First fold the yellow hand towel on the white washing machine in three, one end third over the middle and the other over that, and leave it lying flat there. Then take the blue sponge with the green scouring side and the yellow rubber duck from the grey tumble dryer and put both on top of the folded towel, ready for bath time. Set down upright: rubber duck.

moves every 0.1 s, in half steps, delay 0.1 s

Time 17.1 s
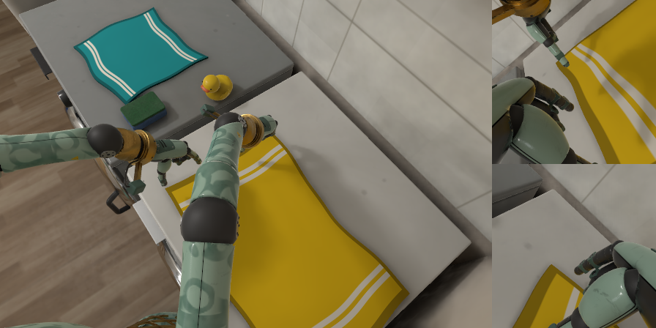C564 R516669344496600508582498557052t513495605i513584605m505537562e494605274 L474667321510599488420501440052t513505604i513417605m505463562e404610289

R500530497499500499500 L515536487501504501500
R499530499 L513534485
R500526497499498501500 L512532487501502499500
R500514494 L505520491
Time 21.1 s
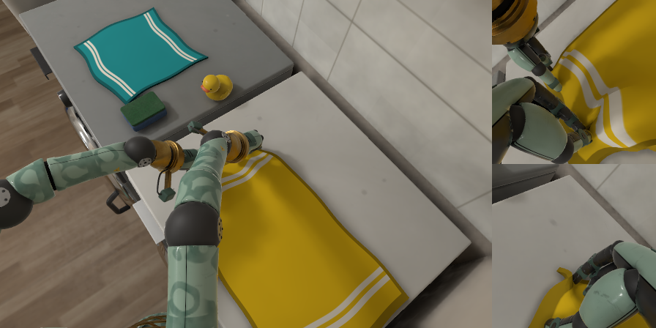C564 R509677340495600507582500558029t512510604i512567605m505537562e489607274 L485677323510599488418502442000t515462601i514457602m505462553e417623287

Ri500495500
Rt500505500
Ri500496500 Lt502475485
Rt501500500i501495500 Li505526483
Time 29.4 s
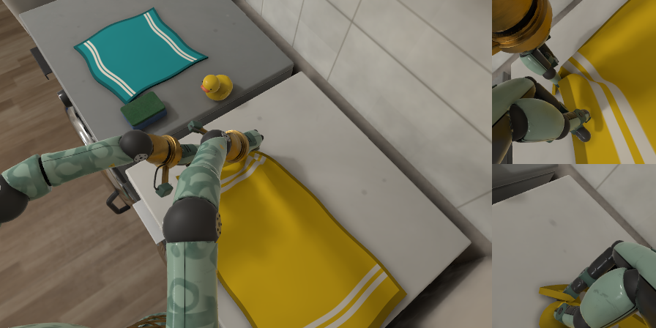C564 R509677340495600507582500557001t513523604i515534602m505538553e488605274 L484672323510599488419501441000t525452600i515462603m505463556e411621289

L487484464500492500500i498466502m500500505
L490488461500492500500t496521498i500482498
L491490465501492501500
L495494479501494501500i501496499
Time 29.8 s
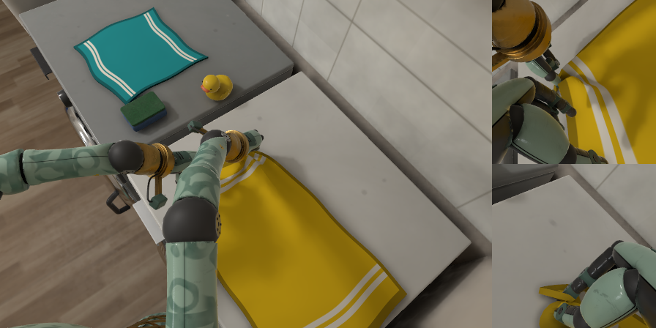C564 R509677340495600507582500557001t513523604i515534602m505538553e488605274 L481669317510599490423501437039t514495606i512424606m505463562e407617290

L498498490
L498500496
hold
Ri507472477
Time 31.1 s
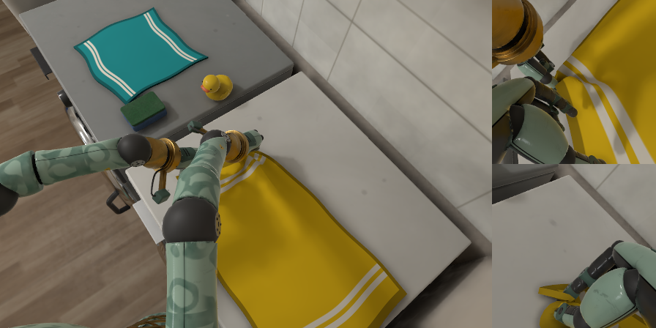C564 R509677340495600507582499557001t513523604i515534602m505538553e488605274 L483672322504600493415500447036t513494605i513428606m505463561e413621289

L498520496
hold
Lt500504500i500497500
hold
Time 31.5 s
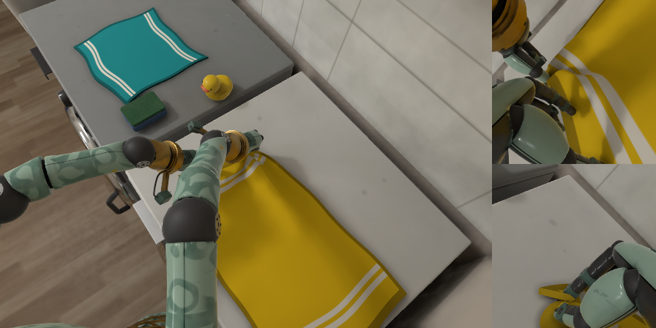C564 R509677340495600508582499557001t513523604i515534602m505538553e488605274 L484677323504600494414501448040t513496605i513425605m505463562e414623288

Li499496500
Ri507472477 L497506494t499504500
L497510494t499505499
L497512494i500497499
hold
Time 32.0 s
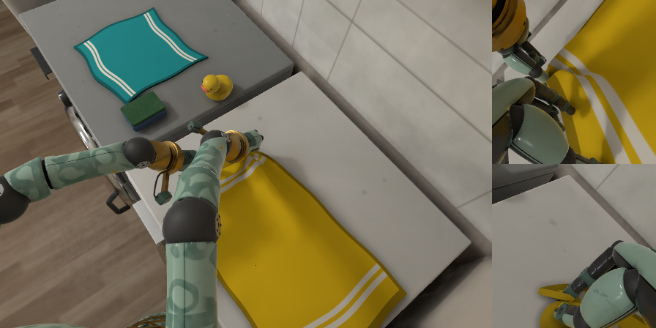C564 R509677340495600508582499557001t513523604i515534602m505538553e488605274 L484677323505600494414501448042t512497605i512423606m505463562e414624288

L497510497t500506499
hold
Lt500506500
Li500496500
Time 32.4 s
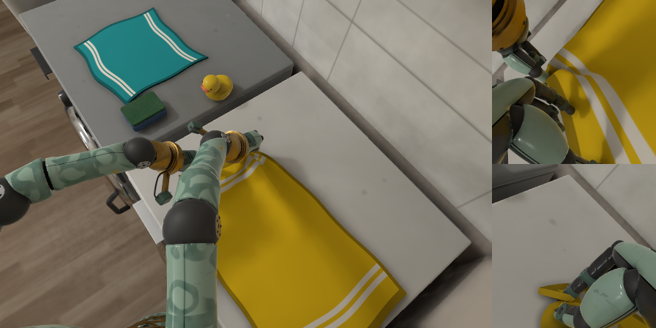C564 R509677340495600507582499557001t513523604i515534602m505538553e488606274 L484677323504600494414501448042t512498604i512423605m505463562e415624288

Lt500506500
Li501496500
Lt500501500i500502500
Lt500498500i500503500
L498510496i500504500
L499510499t500497500i500505500
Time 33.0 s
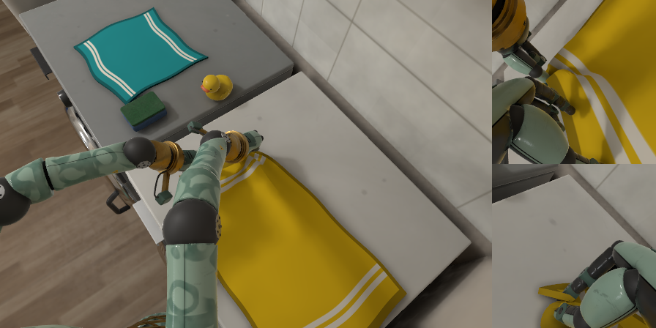C564 R509677340495600507582500557001t512523604i515534602m505538553e488606274 L484677323504600494414501448042t512497605i512424605m505463562e415624288

hold
L497508497t500496500i500505500
Lt500501500i500506500
Ri507472477
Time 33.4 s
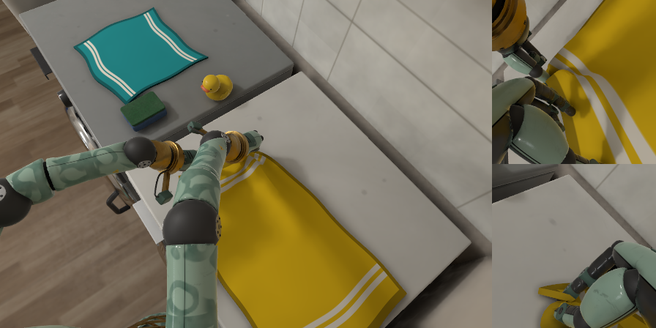C564 R509677340495600507582499557001t512523604i515534602m505538553e488606274 L484677323504600494414501448041t513498604i512426605m505463562e415624288

Li501506500
Li500506500
L496510496500498500500
L497510497500494500500i500506500
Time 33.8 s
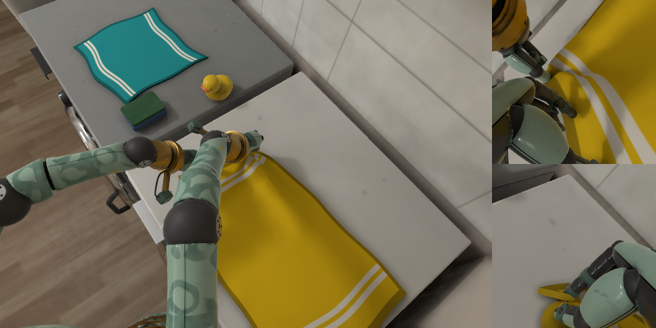C564 R509677340495600507582500557001t512523604i515534602m505538553e488606274 L484677323505600494415501448040t513499604i513430605m505463562e415624288

L497510497500492500500
L497510497500492500500i500505500
L499510499500490500500i500505500
L500510497500490500500i500505500
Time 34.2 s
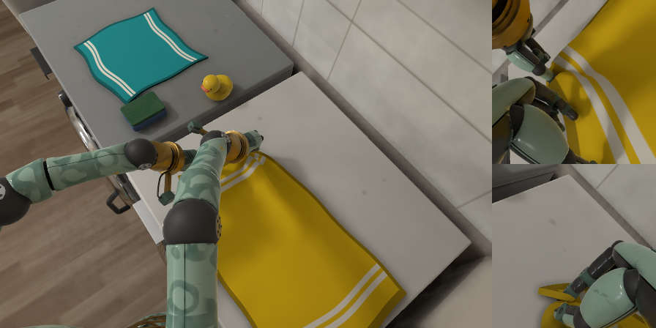C564 R509677340495600507582500557000t512523604i515534602m505538553e488606274 L484677324505600494418501443039t511500604i513434605m505463562e415623288

L500508497500492500500i500505500
hold
L500510497i500504500
Li500504500
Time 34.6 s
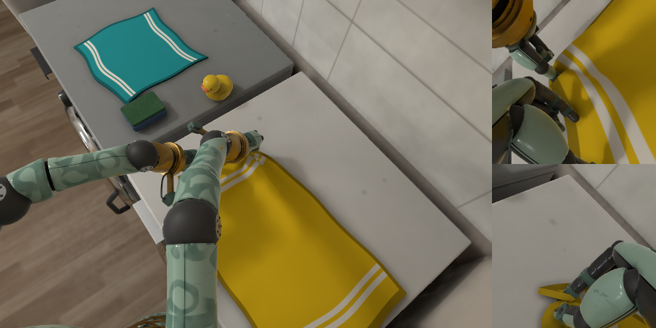C564 R509677340496600507582500557000t512523604i515534602m505538553e488606274 L485677324506600495420501440039t511501604i513436605m505463562e416623288

Li500504500
L500508497i500504500
Li500504500
Li500505500
Ri507472477 L497510497
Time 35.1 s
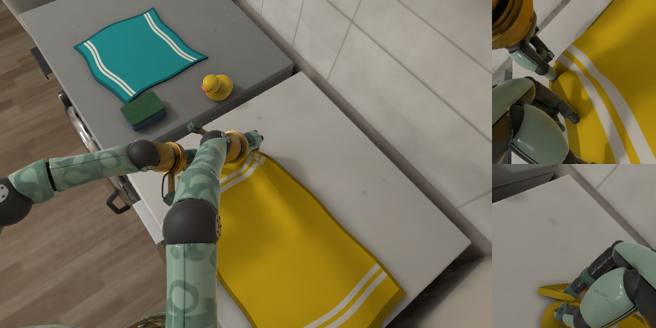C564 R509677340496600507582500557000t512523604i515534602m505538553e488606274 L485677324506600495420501440039t511502604i513438605m505463562e416623288

Lt501498500i500505500
Li500505500
Li500505500
Li500506500
Lt501490501i501508498
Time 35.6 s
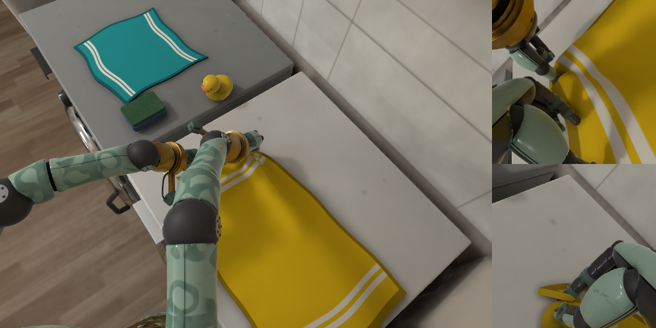C564 R509677340495600507582499557000t512523604i515534602m505538553e488606274 L485677324506600495420502440037t512501604i512440606m505463562e416623288

Lt502475499i503522493m500500498
L496510496t503461494i506532485m500500497
Lt503458492i506531484
Lt503465489i504521488m500500497
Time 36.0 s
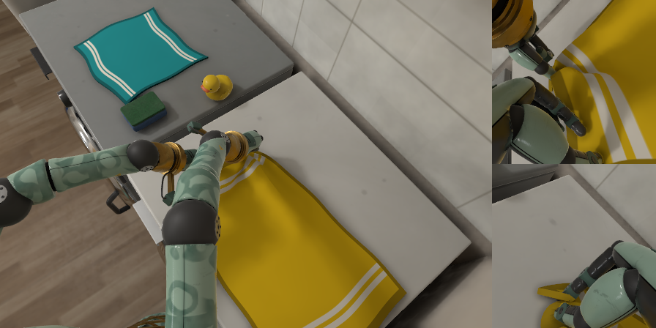C564 R509677340496600507582499557000t512523604i515534602m505538553e488606274 L485677324505600494420501440003t513479603i516465597m505463560e416623288

Lt502477491i502513495m500500497
Lt499504502i496482509m500500503
Lt499501502i497487508
Ri507472477 Lt500499502i498489507
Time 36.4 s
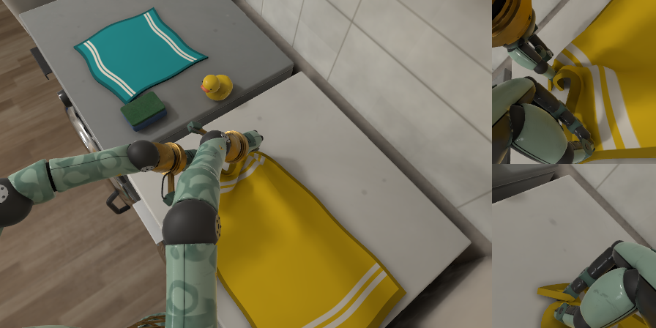C564 R509677340496600507582499557000t512523603i515534602m505538553e488606274 L485677324505600494420501440000t513473603i516464600m505463559e416623288

Rt505535484
Lt500497501i500501501
Lt499495500i500503499
L497508494t499495500
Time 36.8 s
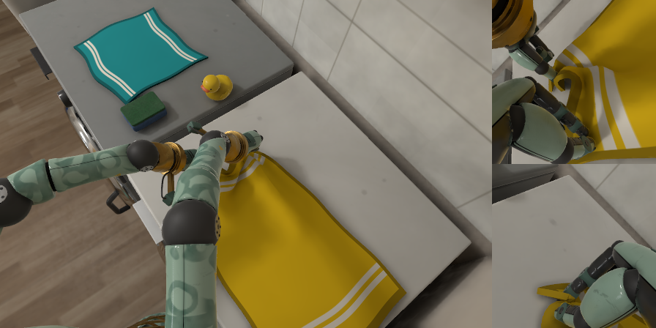C564 R509677340496600507582499557000t512523604i515534602m505538553e488606274 L485677324506600494420501440000t513472605i514459605m505463562e416623288

L484508485t500492498i501506498
L469508477t502479491i504518490m500500498
L462508473t504471484i507530480m500500497
Ri507472477 L460508469t505469481i508534475
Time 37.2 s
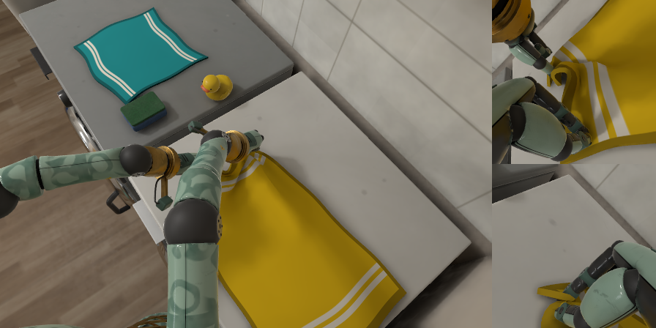C564 R509677340495600507582500557000t512523604i515534602m505538553e488606274 L480677321506600495420502440000t512465603i514460605m505463560e409620289

L459508468i508533476m500500497
L462506471m500500497
L478502483t508482490i504514488
L492500490t507486493i502509492m500500498
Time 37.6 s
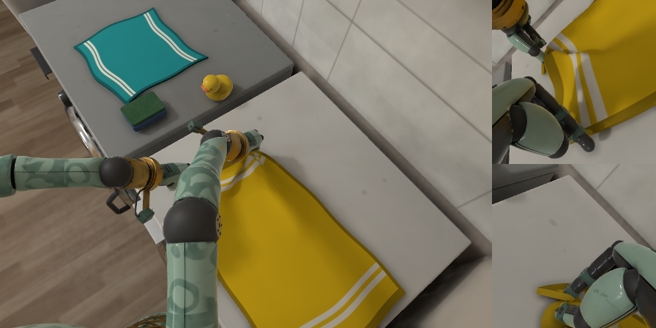C564 R509677340495600507582500557000t512523604i515534602m505538553e488605274 L473678316506600495420501440000t509450595i518480594m505462558e401618290

Lm500500498
Li502510491m500500498
L498494496m500500498
L498468496m500500498
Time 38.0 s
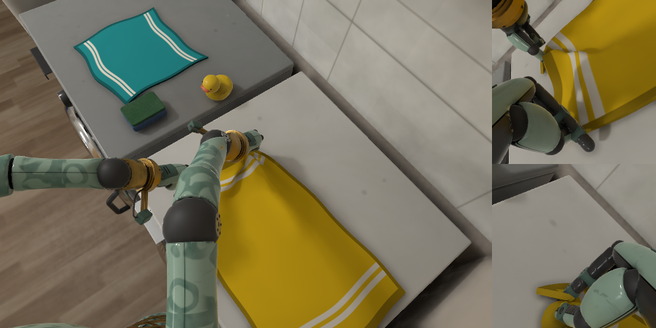C564 R509677340495600507582499557000t512523604i515534602m505538553e488605274 L473678315505600494420501440000t511448596i518479594m505460558e401618290

L504446501499500499500t505489493
L520452513491500495500
L534468523484500491500t504493496i501505496m500500498
Ri507472477 L523484516488500492500t503500500i501499501
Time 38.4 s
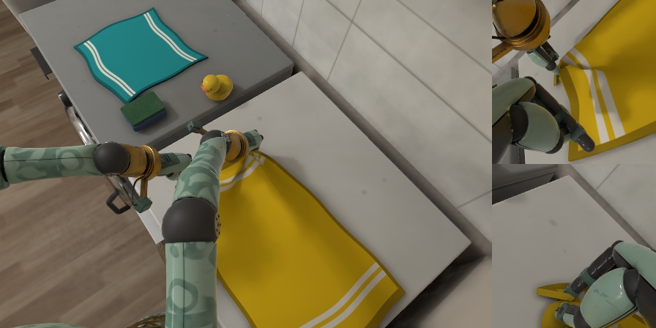C564 R509677340496600507582499557000t512524604i515535602m505538553e488605274 L477668318509599488420500440000t511447595i518479594m505458558e404615290

Lt502506503i500493505m500500498
L498500496t501513506i498486509m500500498
Lt501516507i498482510m500501498
Lt502515506i499483509m500501499
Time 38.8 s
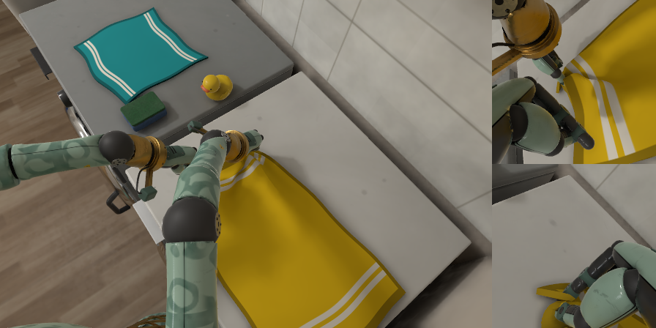C564 R509677340495600507582499557000t512524604i515535602m505538553e488605274 L478667319510599486420500440000t509455599i516471600m505458556e405616290

Lt501521506i499476508m500503502
Lt498535505i498459506m500504505
Lt501544503i500455504m500502505
Lt503536499i499461498m500501503
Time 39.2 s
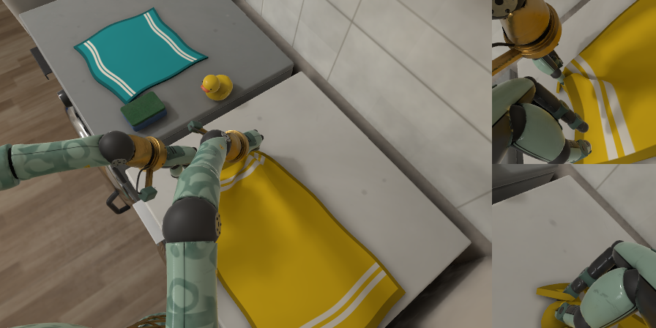C564 R509677340495600507582499557000t512524604i515535602m505538553e488605274 L479667319510599487420500440024t508486606i515437609m505462559e405616290

Lt504522498i499477496m500501503
hold
Lt502503499
Lt501500500i499496499
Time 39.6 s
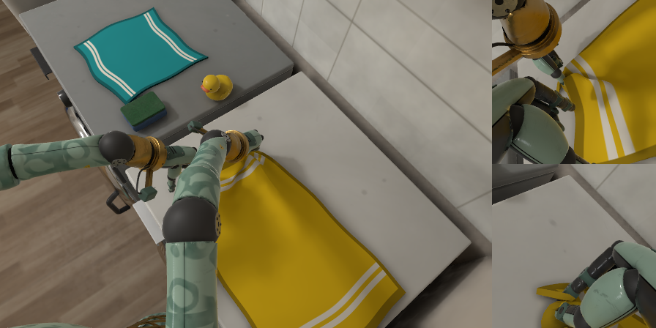C564 R509677340495600507582499557000t512524604i515535602m505538553e488605274 L478667319510599487420500440055t511508604i514418606m505463562e405616290

hold
Lt501499501i499497499
L501500501501500499500
Ri507472477 L516500520510500492500i499500500
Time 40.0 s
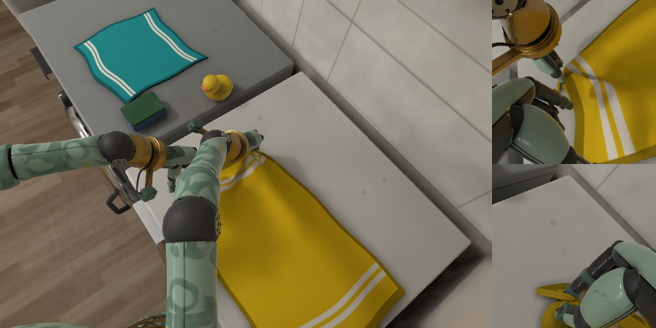C564 R509677340495600507582499557000t512524604i515535602m505538553e488605274 L479667319511599487420500440056t512507604i513415605m505463562e405616290

L529502537515498487500
L529516537515498487500
L523528529514498488500
L512532514510498492500
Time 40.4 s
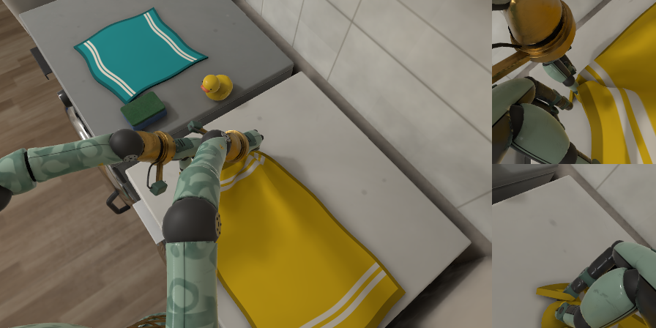C564 R509677340495600507582499557000t512524604i515535603m505538553e488605274 L485670327519598496421512440055t513506605i513415605m505463562e409620289

L501530501
L497518497
hold
hold
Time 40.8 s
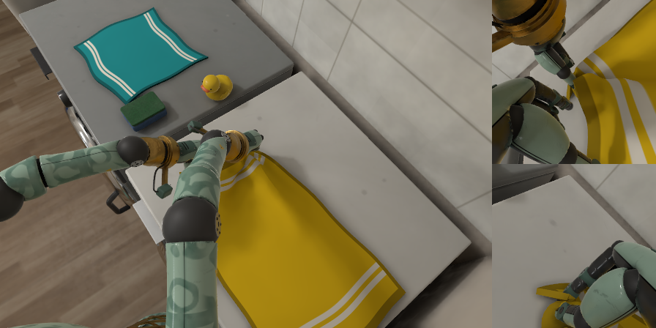C564 R509677340495600507582499557000t512524604i515535602m505538553e488605274 L486675329521598499422516440055t513506605i513415605m505463562e411624289

hold
hold
hold
hold
hold
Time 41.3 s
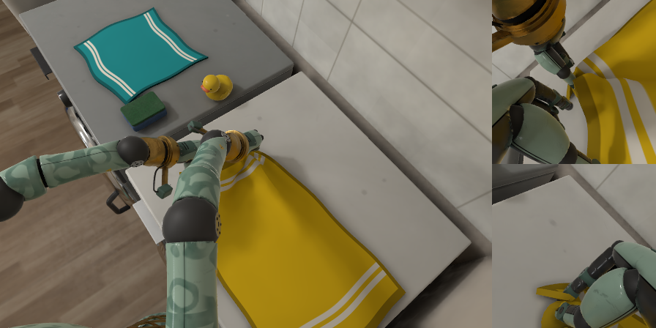C564 R509677340495600507582499557000t512524604i515535602m505538553e488605274 L486675329521598499422516440055t513506605i513415605m505463562e411624289

hold
L498502493
L498504493
L498506493
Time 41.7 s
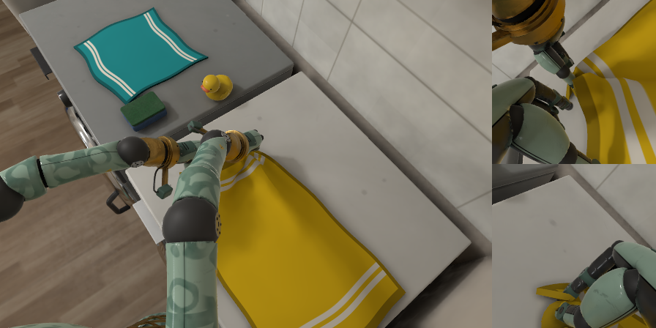C564 R509677340495600507582499557000t512524604i515535602m505538553e488605274 L486675329521598499422516439055t513506605i513415605m505463562e411624289

L498506496
Ri507472477 L498506496t500501500
L500508494
hold
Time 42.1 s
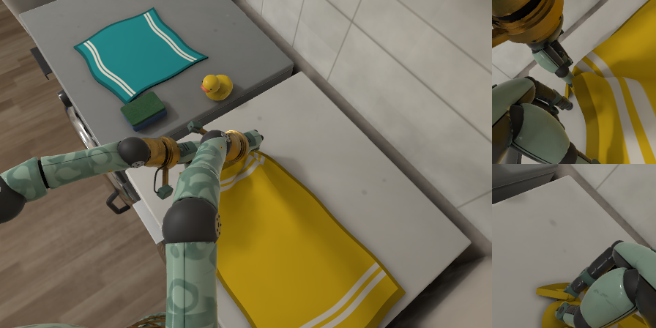C564 R509677340495600508582499557000t512524604i515535603m505538553e488605274 L486675329521598499422516439055t512506605i513415605m505463562e412625289

L497506494
hold
Lt501501500
L495506493
L485506487504500496500
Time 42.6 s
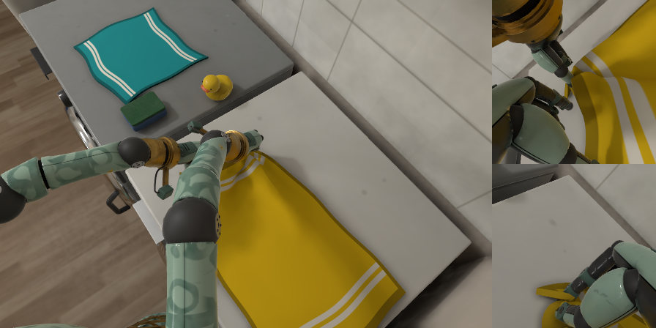C564 R509677340495600508582499557000t512524603i515535603m505538553e488605274 L486675329520598498422515439055t512506605i513415605m505463562e412625289

L475506480507498493500
L471508476507496490500t501502499
L471512476505496491500
L476516476t500505499
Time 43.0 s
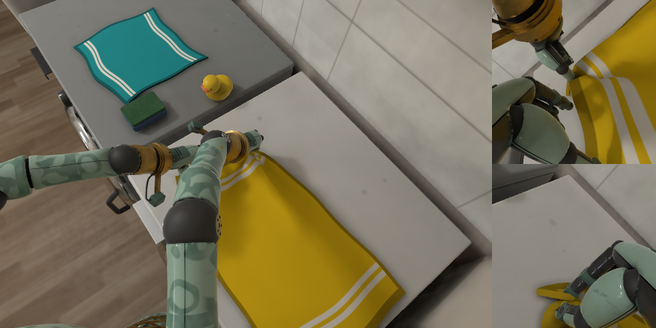C564 R509677340495600508582499557000t512524603i515535603m505538553e488606274 L482675326524597502424521439052t513503605i513415605m505463562e405622290

L485518475500500500500t499509498
L498518476493502505500t499512498
L505518480488504508500t500514497
L507516490488506510500t501514496
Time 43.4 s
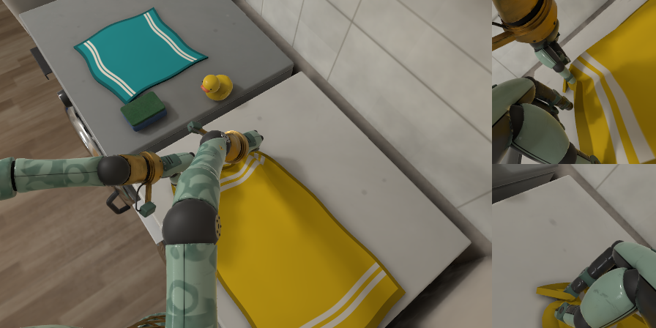C564 R509677340496600507582499557000t512524603i515535603m505538553e488606274 L479675321524597501424519438048t512499606i513415605m505463562e401621290

L504514496486506512500t502513496
L501510499486502512500t502511497
L500508497491500510500t501509497
hold
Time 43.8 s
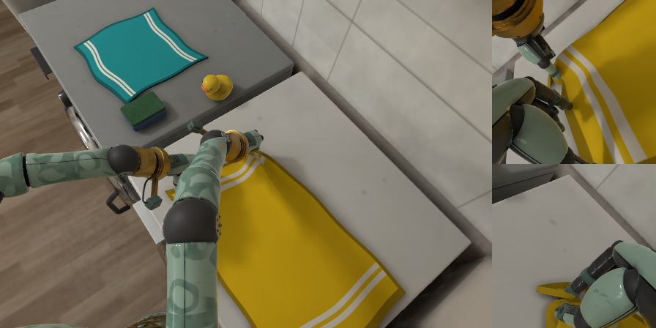C564 R509677340495600507582500557000t512524604i515535602m505538553e488606274 L480677320514598489420505440057t514509604i513415605m505463562e407620290

L498502496499500501500t499503499
Lt499500500
Ri507472477 Lt499498500
Lt499496501
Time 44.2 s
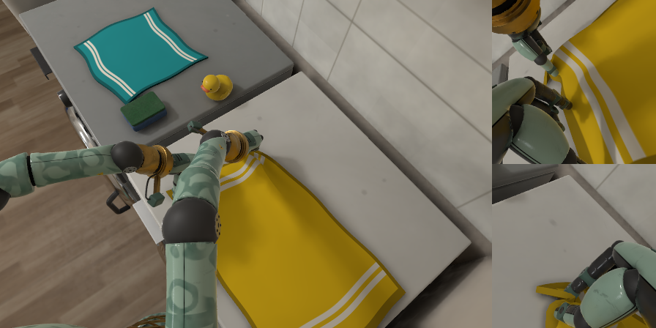C564 R509677340495600507582499557000t512524603i515535602m505538553e488605274 L480677320512598487420501440064t513514602i513414605m505463562e408620289

Lt499495501
Lt500495502
L498498496t500494502i500502501
L498492496t501495502
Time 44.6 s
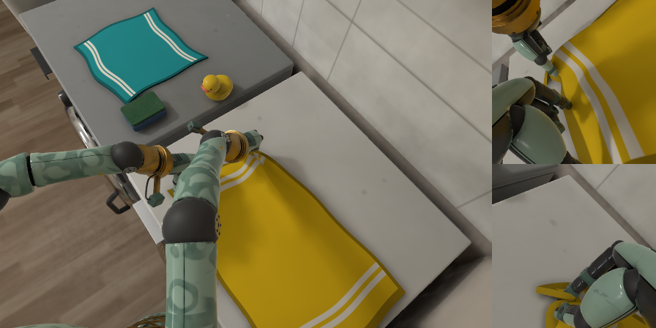C564 R509677340495600507582499557000t512524604i515535602m505538553e488605274 L480677320512598487420501440060t513510603i513414605m505463562e408620290

L503492494501502501500t500495501
L508496488503506503500
L508502488503508503500t499500500i500499500
L504510493t500502500
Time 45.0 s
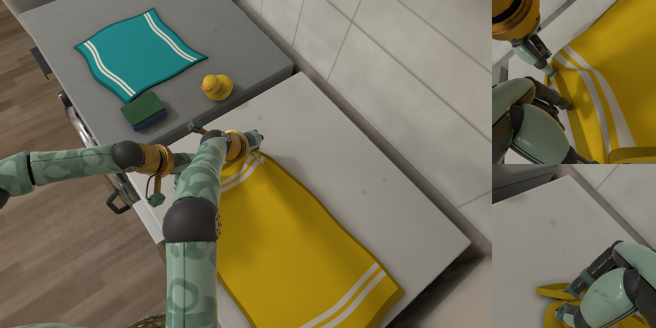C564 R509677340495600507582500557000t512524603i515535602m505538553e488605274 L481676319510599488418501442053t513505604i513416605m505463562e409620289

L500510494
L498506496
hold
hold
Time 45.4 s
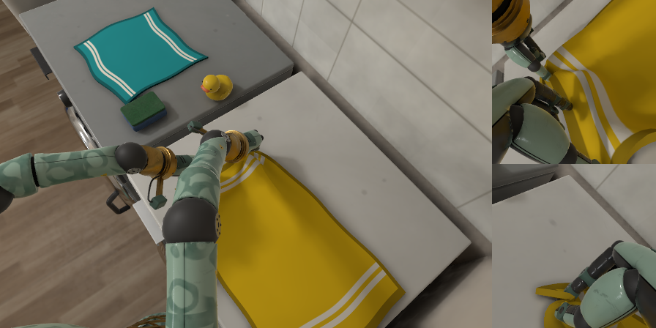C564 R509677340495600507582499557000t512524603i515535602m505538553e488605274 L482677319510599488418501443054t513506605i513415605m505463562e410620289

hold
L498508496
L498510496t500502500
L497510494i500498499
hold
Ri507472477 L498512496
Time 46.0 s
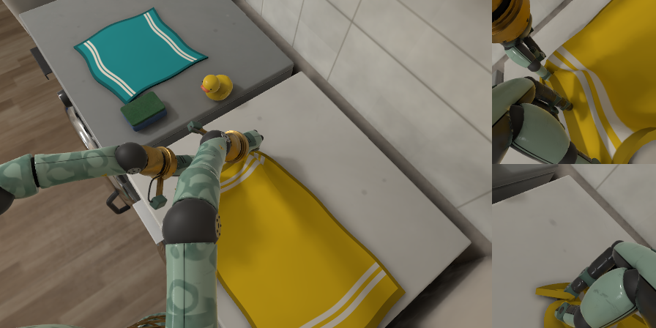C564 R509677340495600507582499557000t512524603i515535602m505538553e488606274 L482677319509599488418501443054t513506605i513416605m505463562e410621289

hold
hold
Lt500497500i500501499
L500512497t500495500i500503500
L503512497500498500500i500503500
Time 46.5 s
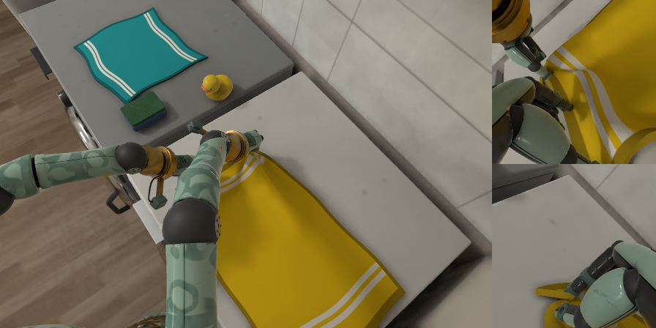C564 R509677340496600507582499557000t512524603i515535602m505538553e488606274 L482677319510599488418501443054t513507604i513417606m505463562e410621289

L506512500t500493501i500502500
L504512501t500492501
L504512501499498501500i500500499
L506512503i500494499
